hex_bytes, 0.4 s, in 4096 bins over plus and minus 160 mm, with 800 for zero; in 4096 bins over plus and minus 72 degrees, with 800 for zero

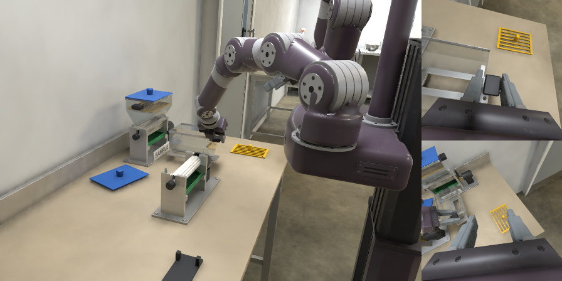R 253 264 1388, -58 68 45, 62 0 78, 60. L 52 455 1303, 24 71 66, 95 -2 -32, 36. Base. Camera 570, 2 34 94, 100 -6 0

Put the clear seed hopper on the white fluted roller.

7FE7FE7FA8008008005CEA6C96D4FD8B97C0710B8E800800800
